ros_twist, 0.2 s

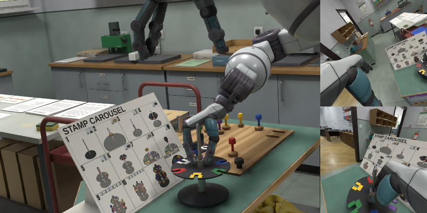R 616 239 117, -8 45 -89, 97 25 4, 6, tips 24 39 153, 24 74 155, 9 56 78. L 511 605 489, 0 0 -100, -100 0 0, 119, tips 21 14 152, 30 -130 154, 6 -130 154. Base. Camera 241 1377 590, 38 -89 -25, -93 -37 -10

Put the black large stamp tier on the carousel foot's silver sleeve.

right_twist: {linear: {x: -0.002, y: -0.001, z: -0.002}, angular: {x: 0.00, y: 0.00, z: 0.00}}
right_gripper: {position: 0.000}
right_thumb: {thumb_x: -0.003, thumb_y: -0.021, thumb_z: 0.007}
right_index: {index_x: -0.004, index_y: 0.022, index_z: 0.007}
right_middle: {middle_x: 0.000, middle_y: 0.000, middle_z: 0.000}
left_twist: {linear: {x: 0.000, y: 0.000, z: 0.000}, angular: {x: 0.00, y: 0.00, z: 0.00}}
left_gripper: {position: 0.119}
left_thumb: {thumb_x: 0.000, thumb_y: 0.000, thumb_z: 0.000}
left_index: {index_x: 0.000, index_y: 0.000, index_z: 0.000}
left_middle: {middle_x: 0.000, middle_y: 0.000, middle_z: 0.000}
cmd_vel: {linear: {x: 0.000, y: 0.000}, angular: {z: 0.00}}
